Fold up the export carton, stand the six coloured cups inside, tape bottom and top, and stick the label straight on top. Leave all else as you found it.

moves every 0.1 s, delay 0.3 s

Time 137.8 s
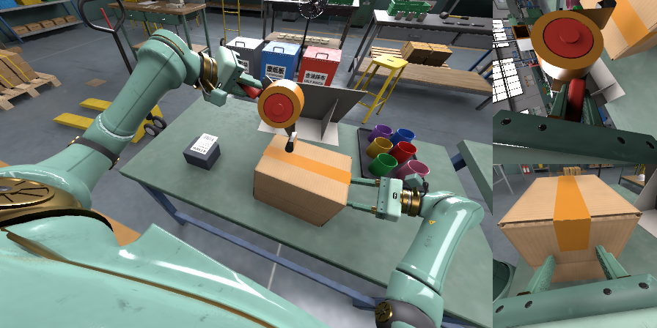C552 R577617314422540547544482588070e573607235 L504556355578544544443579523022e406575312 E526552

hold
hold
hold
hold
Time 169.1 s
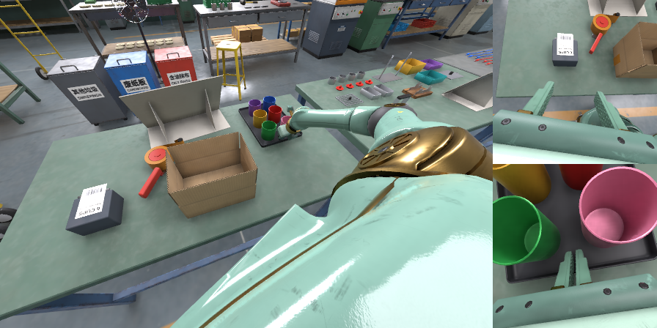C552 R544648406482588544592499539006e589563331 L390571254492582557599500513070e387549155 E458552

R510505467495499498500
R510505466495499498500
R510505466495500498500
R509505467495500498500
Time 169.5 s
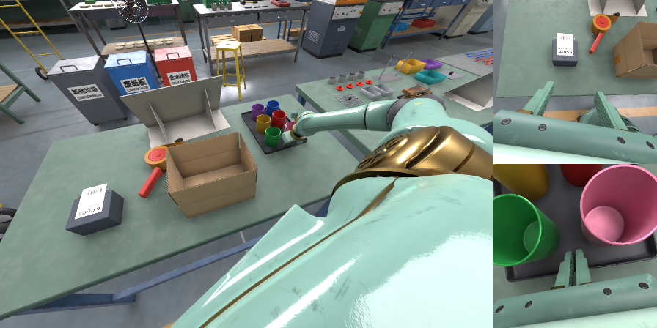C552 R548648394484590541592499539006e595555329 L390571254492582557599500513070e387549155 E458552

R509505468495500498500
R509506469495500499500
R509506469495500499500
R509506470496500498500
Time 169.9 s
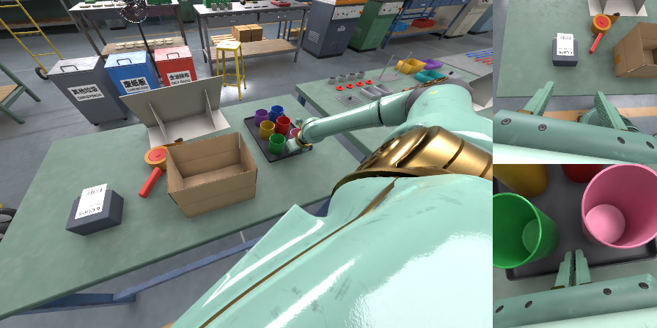C552 R552648379486593535592499540006e599545327 L390571254492582557599500513070e387549155 E458552

R508506473496500498500
R507506476496500499500
R507506478496500499500
R507506480
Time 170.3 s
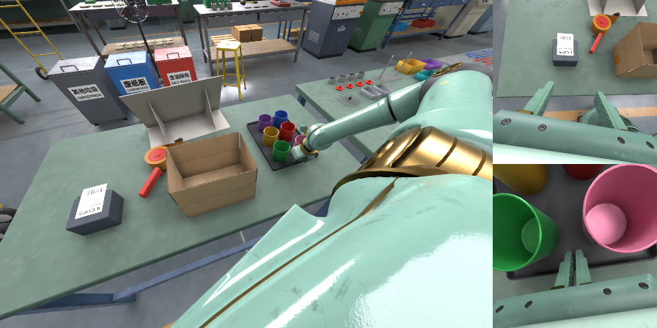C552 R555648369487594532592499540006e600540327 L390571254492582557599500513070e387549155 E458552

R506504484497500499500
R504495488
R503483494
R502466497
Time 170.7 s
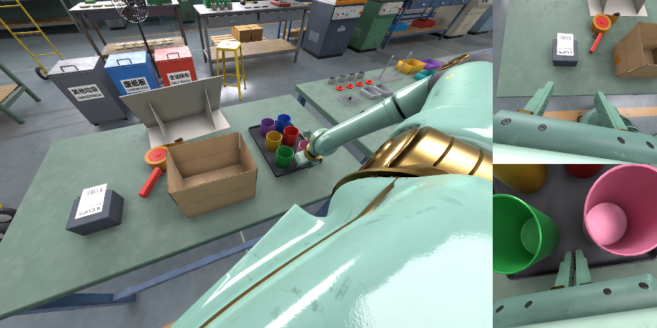C552 R557648361488595529592499540006e600536327 L390571254492582557599500513070e387549155 E458552

R502454495e498454492
R502447495e494447488
R501448496e489446487
R500469497e491466492
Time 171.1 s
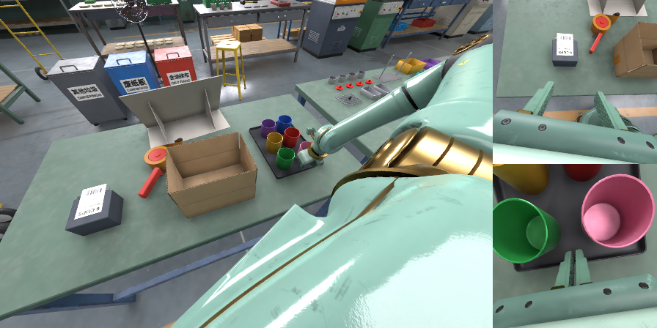C552 R559638357489596527592499540006e600521324 L390571254492582557599500513070e387549154 E458552

R500489499e496488497
Re499499500
hold
hold
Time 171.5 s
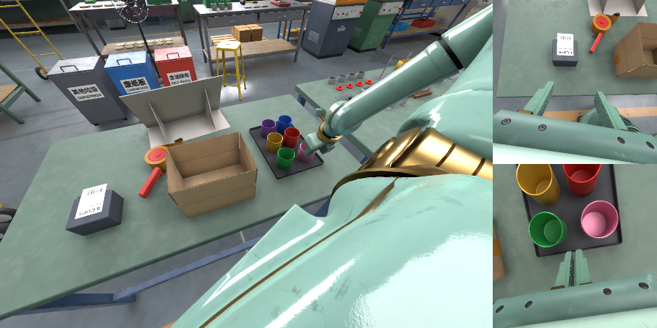C552 R559621356489596527592499540006e597507321 L390571254492582557599500513070e387549155 E458552

hold
R500477501
R500458502e474452489
R499469501e486470489
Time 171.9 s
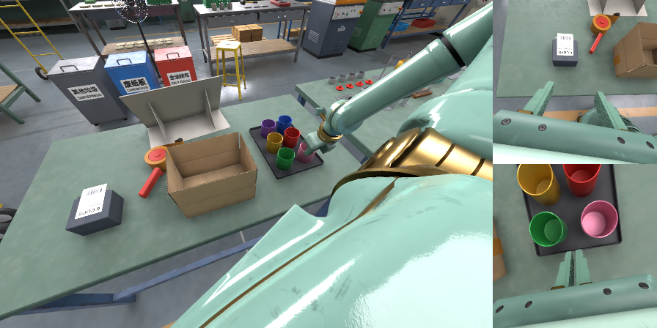C552 R559621356489596527592499540006e597506321 L390571254492582557599500513070e387549155 E458552

R499490500e508499490
Re519513491
Re521516490
R500499500e521517490
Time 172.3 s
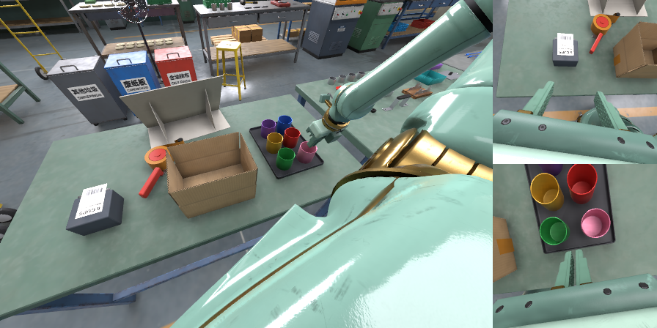C552 R559609357489596527592499540006e593495316 L390571254492582557599500513070e387549155 E458552

Re519517491
Re518518491
R499496504499499499518e513516493
R497483517499497499500e504506498
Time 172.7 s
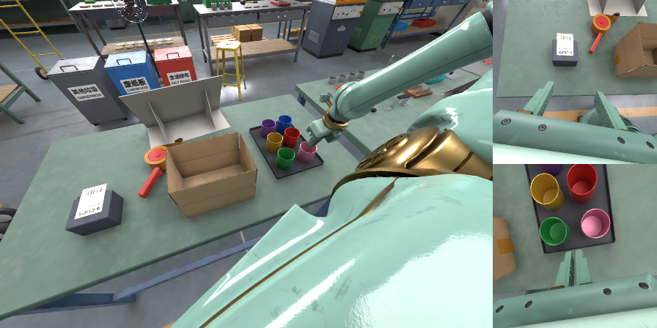C552 R559609357489596527592499540006e600500313 L390571254492582557599500513070e387549155 E458552

R492475532499494499500e498504506
R489483543498492499500e496518519
R487495549498491498500e495534528
R486499552498490498500
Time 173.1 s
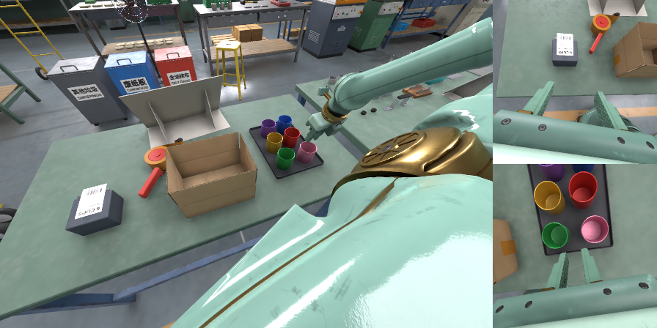C552 R557602364489596525590499544024e605506311 L390571254492582557599500513070e387549155 E458552

R486499551499490498500
R486498552499491498500
R488499552499492498500
R489502552499492499500e455576531
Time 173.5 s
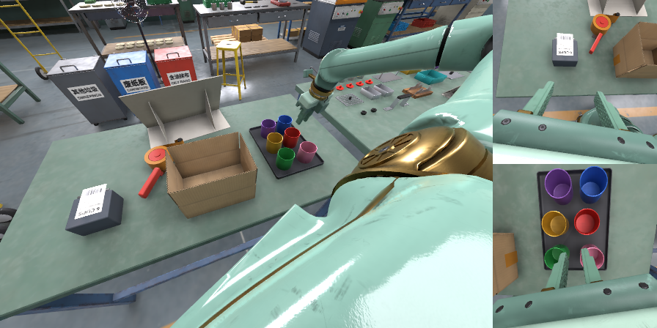C552 R552601383488597520583499556024e603519320 L390571254492582557599500513070e387549154 E458552

R487509549499491498500
R486523540500492498500
R490537526501496498500
R495546513502499498500
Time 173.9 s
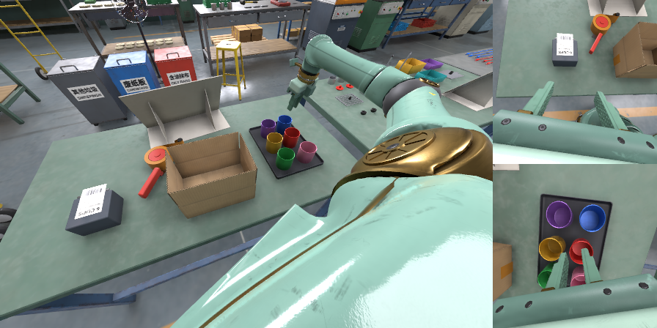C552 R545602409486598513573501569024e582556337 L389571254492582557599500513070e387549154 E458552

R499544505502500498500
R501525502
hold
R502500500
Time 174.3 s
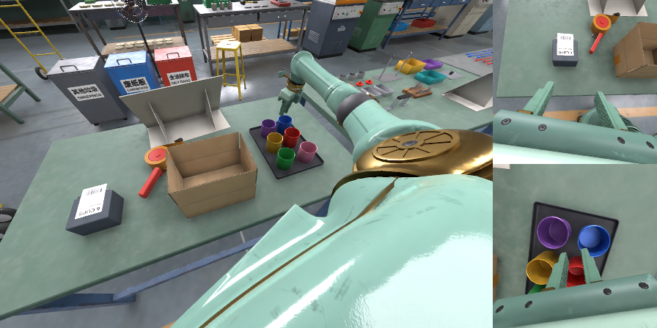C552 R542621415487598512569500572024e568564341 L390571254492582557599500513070e387549154 E458552

hold
R501504501
R502516503
R503526504
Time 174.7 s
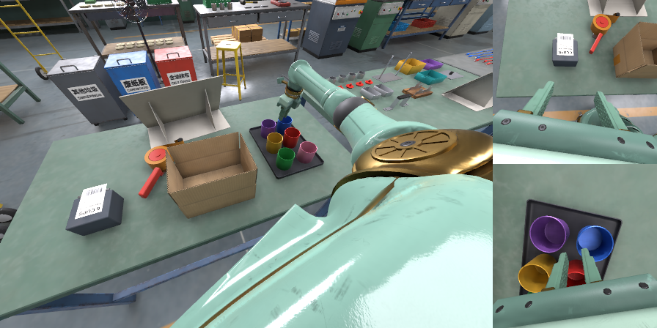C552 R543623416488598513570499572024e569565340 L390571254492582557599500513070e387549155 E458552

R503526503
R502519500
R501510499
hold
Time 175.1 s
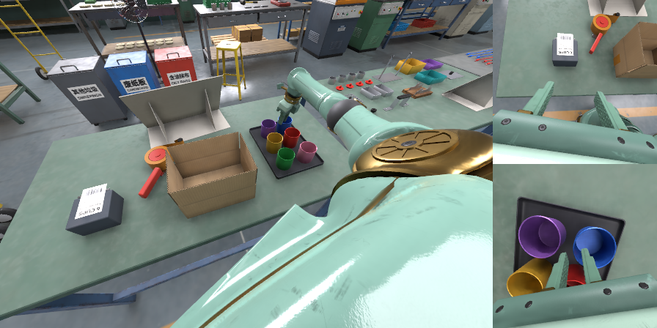C552 R543632417488598513570499572024e564567341 L390571254492582557599500513070e387549154 E458552

hold
hold
R501499500500500500476
hold
R500500500
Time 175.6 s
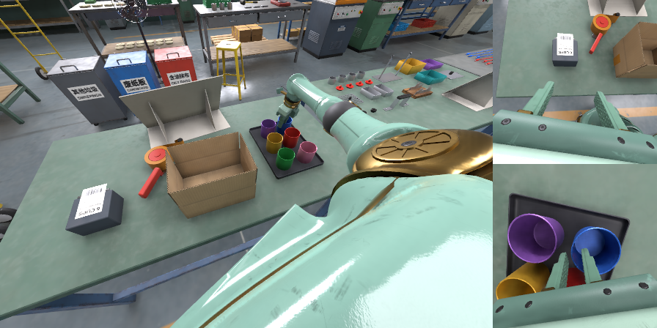C552 R544635417488598513570499572024e563568341 L390571254492582557599500513070e387549154 E458552

hold
R500499500
R499483500
R499459499
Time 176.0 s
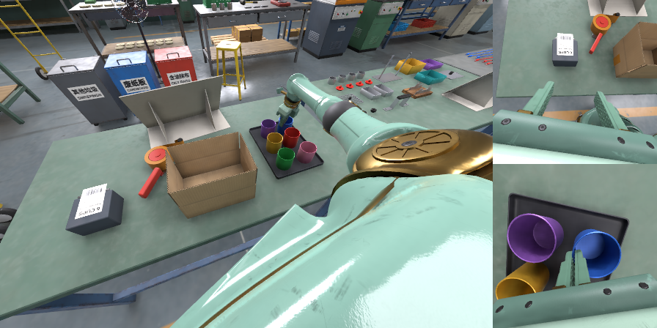C552 R544634417488598513570499572003e563568341 L390571254492582557599500513070e387549155 E458552

R500446498
R499445499500500500500
R499461500
R500483500
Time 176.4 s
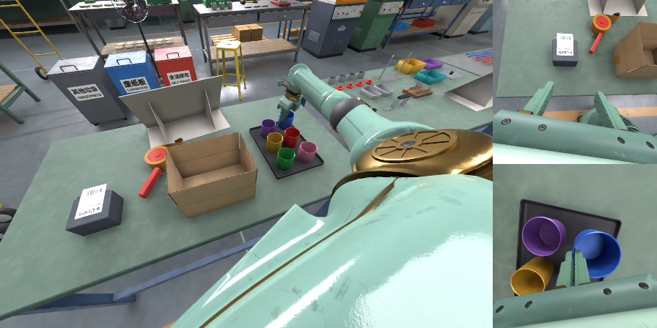C552 R543623416488598514570498572003e567566340 L390571254492582557599500513070e387549154 E458552

R500496500
hold
hold
R491489491501502500500
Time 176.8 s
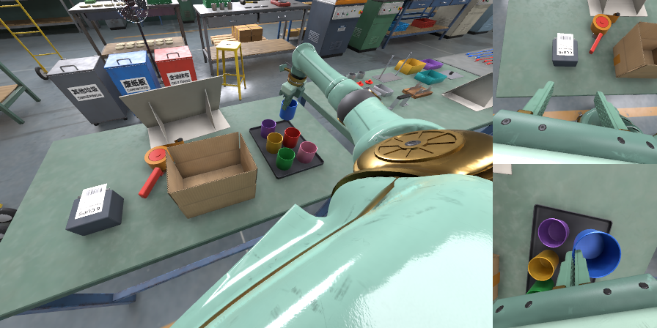C552 R543610416488598513570499572003e570561341 L390571254492582557599500513070e387549154 E458552

R478476478500505500500
R471467469500507500500
R471466466499507500500
R471466466499506500500
R471466468499506501500
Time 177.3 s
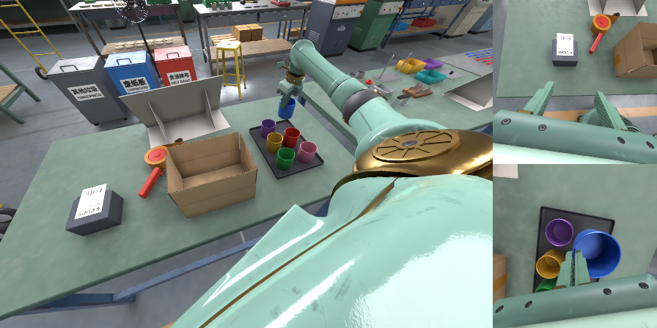C552 R538605412489598515573498569003e574560340 L390571254492582557599500513070e387549154 E458552

R470469467499507501500
R467472465499507500500
R465477463499507500500
R465482462499507500500
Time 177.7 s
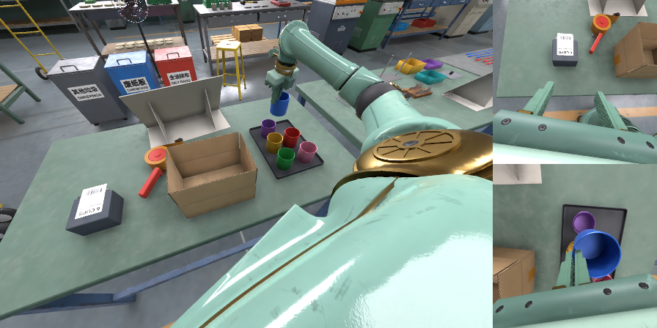C552 R526590398490598516579498561003e579555339 L390571254492582557599500513070e387549154 E458552

R466487462499507500500
R464491460500507500500
R462495459500506501500
R462497460500506501500
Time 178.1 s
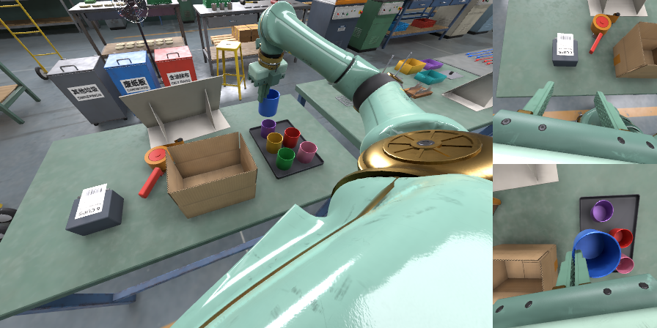C552 R509580380493598517586498550003e573550343 L390571254492582557599500513070e387549154 E458552

R462497461499507500500
R462497461499507500500e464495509
R465507464500506500500e466502506
R471522470500505500500e472512502
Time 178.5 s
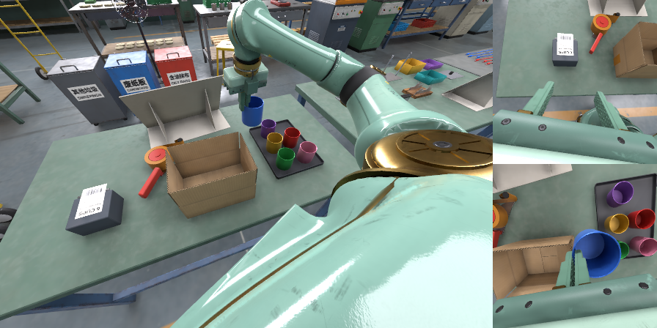C552 R495578364494598518591498542003e566549345 L390571254492582557599500513070e387549155 E458552

R482537481
R494549492
R501553499
R503553501e508537487
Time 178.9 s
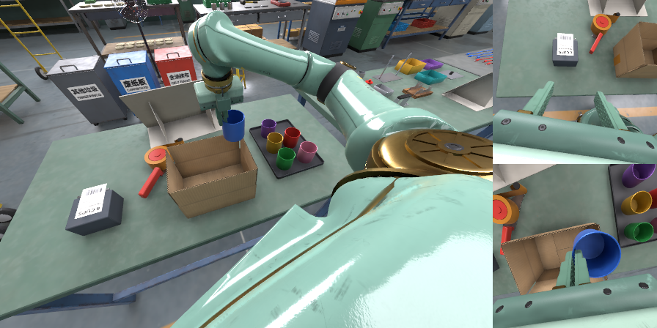C552 R480582349496598518594498533003e551549348 L390571254492582557599500513070e387549155 E458552

R502554500
R501554500
R501550500
R502543501
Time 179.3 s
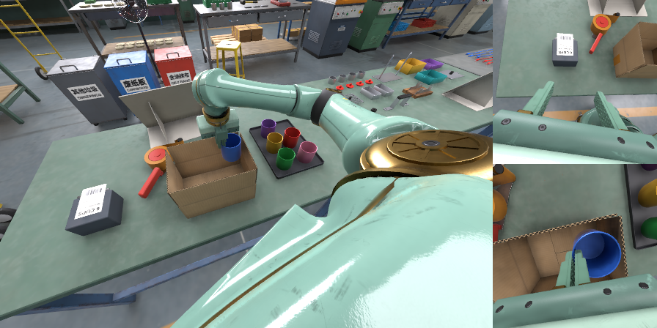C552 R478608347496598517594498533003e552568342 L390571254492582557599500513070e387549154 E458552

R502534501
R501526500
R501516500
R501505500500500500514
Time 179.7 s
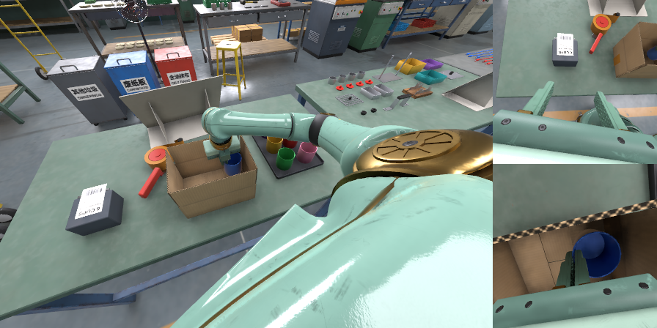C552 R478627347496598517594498533003e553577338 L390571254492582557599500513070e387549154 E458552

R502502501500500500513
hold
R500490500
R499475499
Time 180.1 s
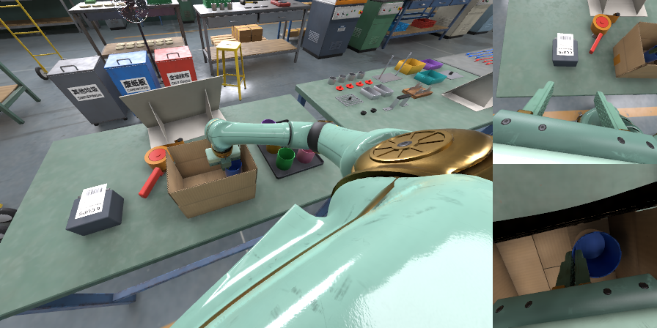C552 R478634347496598517594498533016e553580336 L390571254492582557599500513070e387549155 E458552

R499461499
R500452499
R501448500
R501446500500500500508e496472513
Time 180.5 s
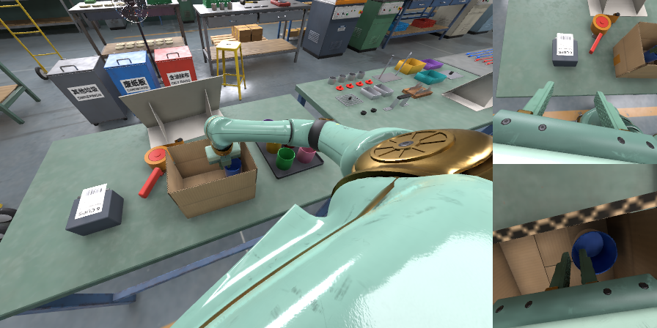C552 R478627347496598517594498533016e553575339 L390571254492582557599500513070e387549155 E458552

R506451506e501472511
R513459515500499499500e508475508
R522473527500498499500e519485502
R530490537499497500500
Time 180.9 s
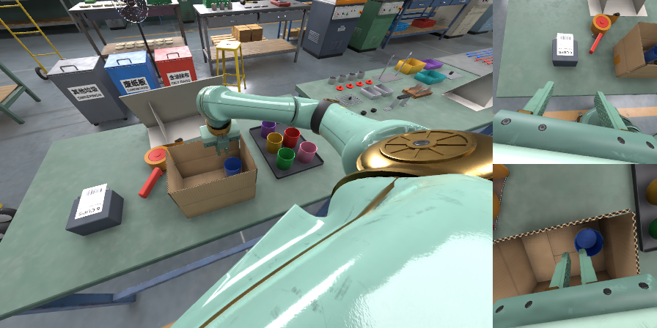C552 R478604347495598518594499533024e553563344 L390571254492582557599500513070e387549155 E458552

R534499540499497500500
R534500541500497500500
R534500542501497500500
R533500541501498500500
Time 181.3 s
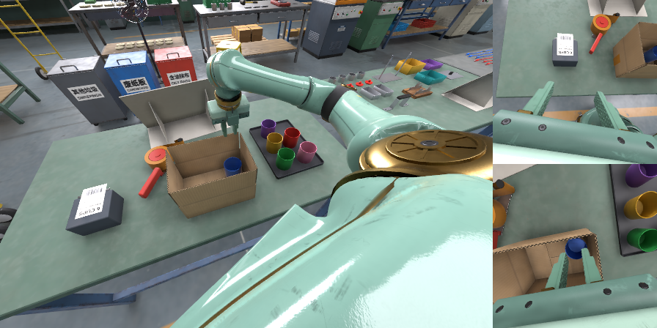C552 R487595358495598517593499536024e560560344 L390571254492582557599500513070e387549155 E458552

R533499541501498500500
R534499542501497499500
R534502542500497499500e504502498
R532505540501497500500
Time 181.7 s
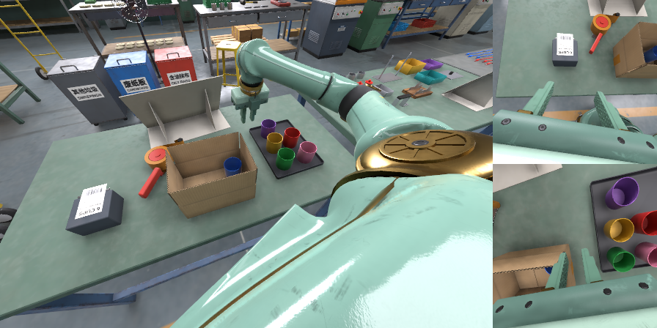C552 R504595379494598517592499540024e572557341 L390571254492582557599500513070e387549154 E458552

R531513538501497500500
R529520536501497500500
R525530532501497500500
R521538527501497500500
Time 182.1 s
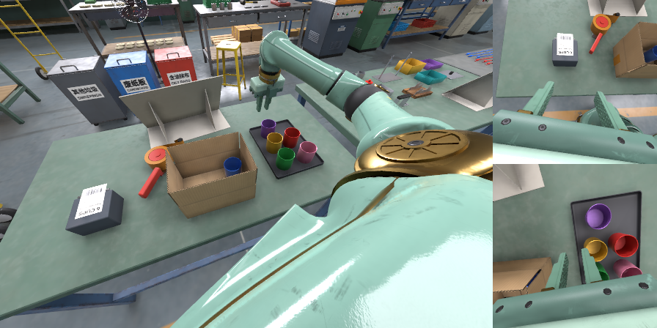C552 R517597396493598516590499544024e573558341 L390571254492582557599500513070e387549154 E458552

R520542525501497499500
R518543523501497499500
R512531515
R504512506
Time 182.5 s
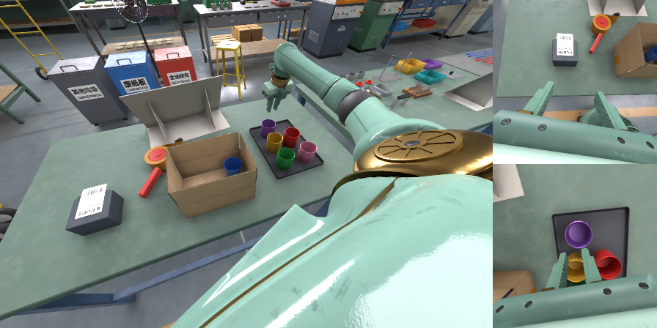C552 R529611411492598515587499549024e568563341 L390571254492582557599500513070e387549154 E458552

hold
R499499500501500500500
hold
R500500500
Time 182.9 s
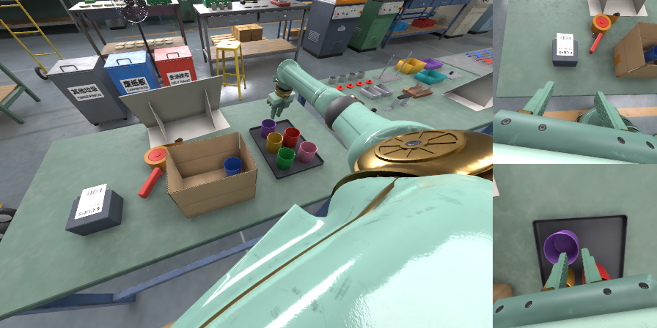C552 R534622417492598516586499551024e563565342 L390571254492582557599500513070e387549154 E458552

R500510501
R501524503
R500529503
R500525501
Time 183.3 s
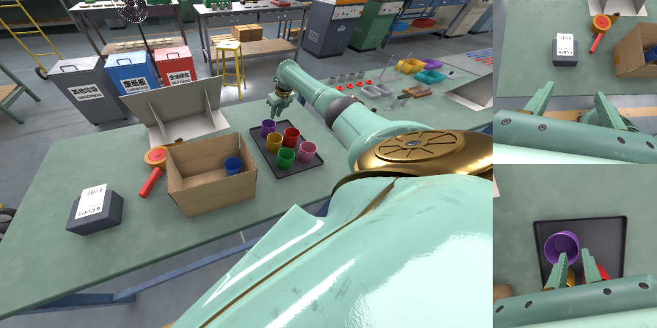C552 R533622417492598516586499551024e563566342 L390571254492582557599500513070e387549154 E458552

R500516500
R500506499
hold
hold
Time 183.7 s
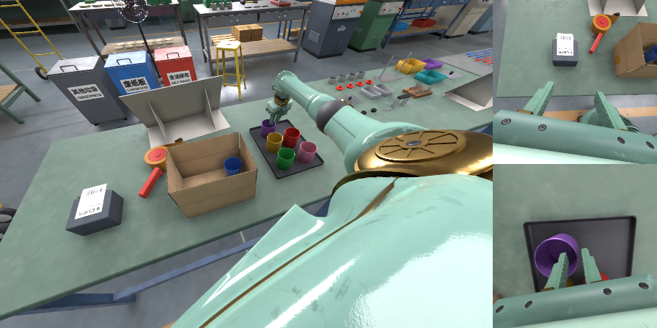C552 R534634418492598516586499551024e557568342 L390571254492582557599500513070e387549154 E458552

hold
R501500500500499500476
hold
R500499500
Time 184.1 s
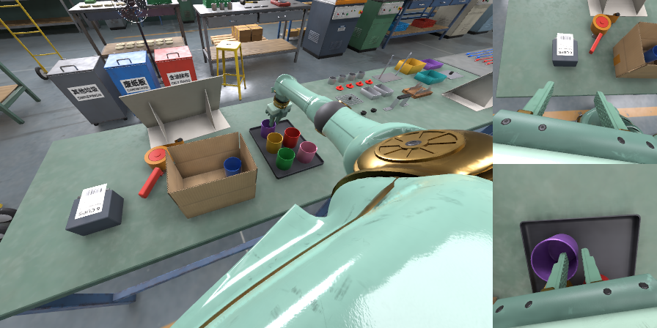C552 R533635418492598516586499551024e557569341 L390571254492582557599500513070e387549154 E458552

hold
R500492500
R500472500
R500453499
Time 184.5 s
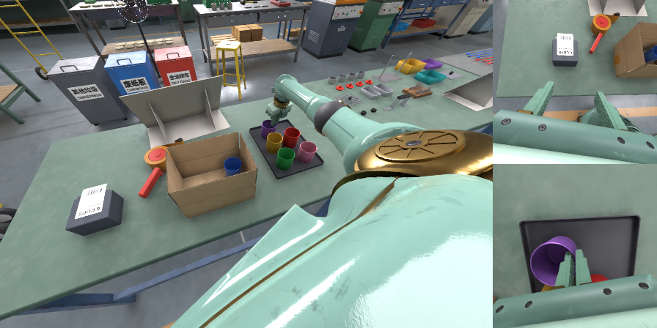C552 R534635418492598516586499552005e557569342 L390571254492582557599500513070e387549154 E458552

R500446498
R500452499
R500472500
hold
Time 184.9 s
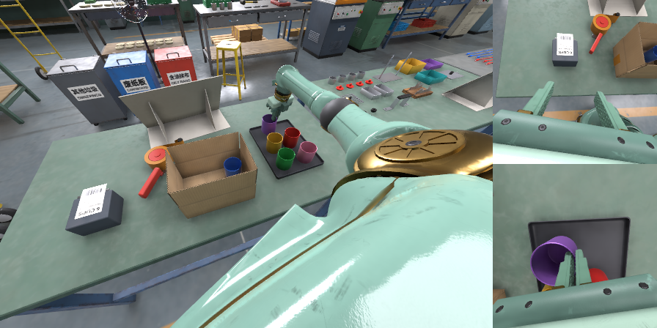C552 R534621418492598517586498552005e563564342 L390571254492582557599500513070e387549154 E458552

hold
hold
R488482489500502500500
R477465478
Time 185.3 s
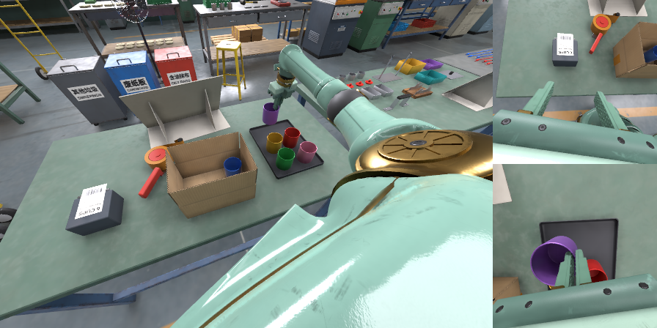C552 R534611418492598516586498552005e564561343 L390571254492582557599500513070e387549154 E458552

R475459474500502500500
R473459473499503501500
R471462473499503501500
R470466471499502500500
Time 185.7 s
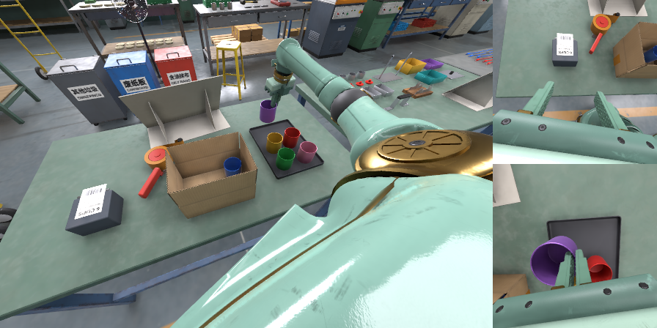C552 R527601412493598517587498550005e568559342 L390571254492582557599500513070e387549154 E458552

R469471469499502500500
R467476467499503500500
R465483464499503500500
R464488463500502500500
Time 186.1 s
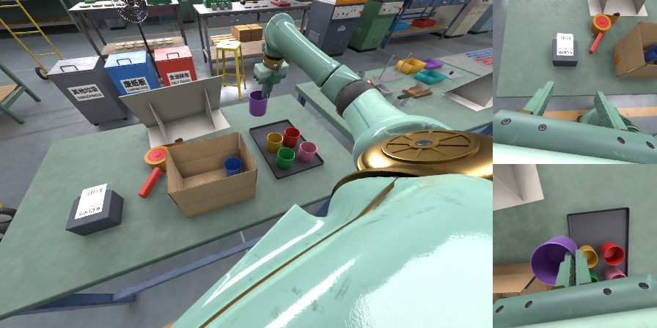C552 R516587401493598517589498546005e568556343 L390571254492582557599500513070e387549154 E458552

R463492462500502501500
R462495462499502501500
R461496462499502500500
R461496461499502500500
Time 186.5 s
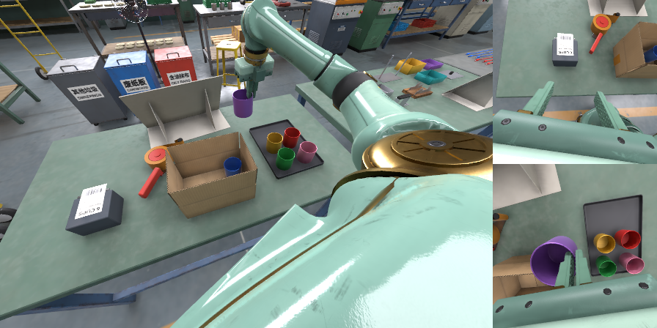C552 R501579386494598518590498543005e564552345 L390571254492582557599500513070e387549154 E458552

R461497460499503501500e471496504
R462498461e468497503
R463498462500502500500e466494502
R462497463500502500500e464492500
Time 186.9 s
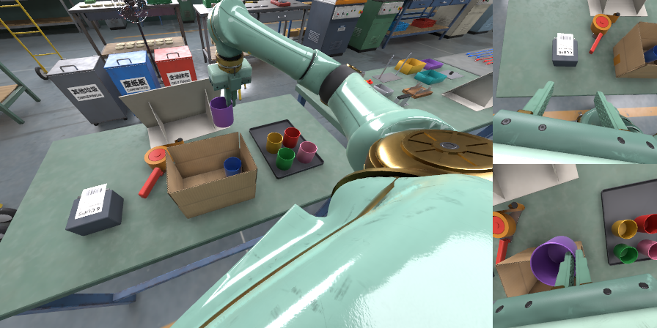C552 R484578369495598518592498540005e554549347 L390571254492582557599500513070e387549154 E458552

R462498464500502501500e462493497
R463502464500502501500e462496495
R471515470500502501500e470507494
R480531478e481521493
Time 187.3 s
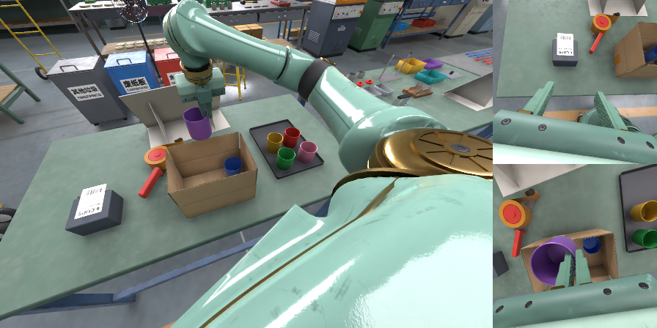C552 R465577350495598518593498536005e534546348 L390571254492582557599500513070e387549154 E458552

R491544489e493533492
R498551498e502541491
R501554501e506542490
R502554501500500500500e507539488
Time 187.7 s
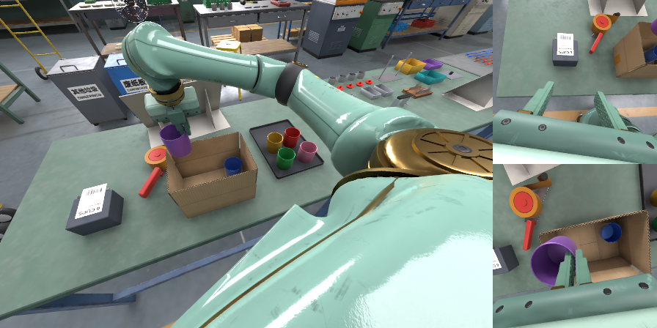C552 R454584339496598518594498533005e526549346 L390571254492582557599500513070e387549155 E458552

R502554500e507537486
R501552500
R502545500
R503539500
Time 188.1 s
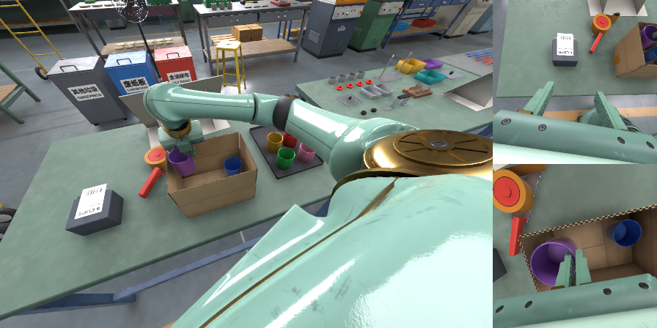C552 R453611339496598517594498533005e527571339 L390571254492582557599500513070e387549154 E458552

R503531500
R502522501
R502512501
hold
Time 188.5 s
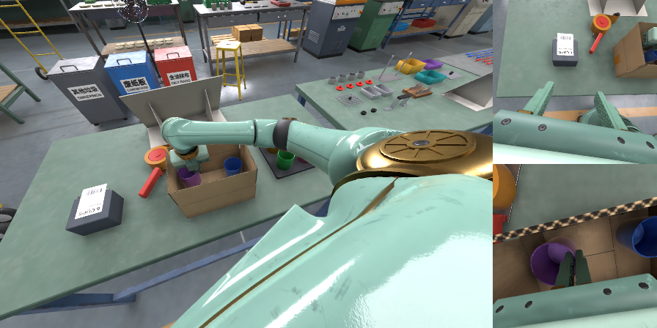C552 R453630338496598517594498533005e529580334 L390571254492582557599500513070e387549154 E458552

R501501500
hold
hold
R501501500500500500514
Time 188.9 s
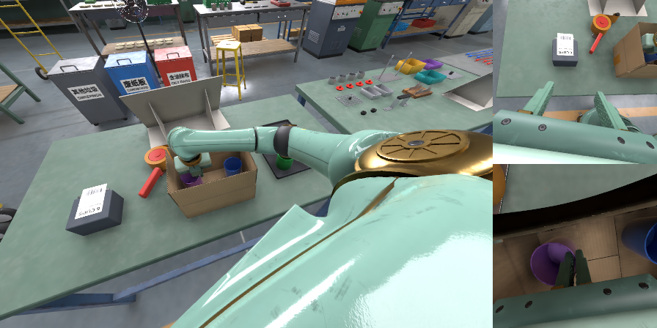C552 R454634339495598518594499533005e529581334 L390571254492582557599500513070e387549155 E458552

R501501500500500500511
hold
hold
R500491500
R500477500
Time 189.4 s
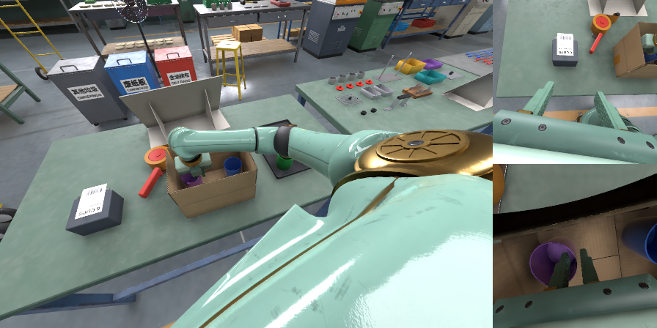C552 R454634339495598517594499533016e529581334 L390571254492582557599500513070e387549154 E458552

R500463500
R500452499
R501447499
R501445500
